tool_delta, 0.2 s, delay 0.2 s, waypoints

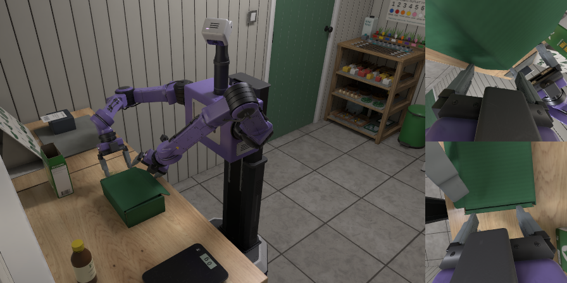R -376 823 1128, 28 89 -37, -77 -2 -63, 86. L -263 810 1117, -55 69 47, -79 -61 -3, 94. Base. Camera 904, 0 52 85, 100 -1 0

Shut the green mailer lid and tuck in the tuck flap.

R496499507503499501499 L510500507498502503500 B500500500
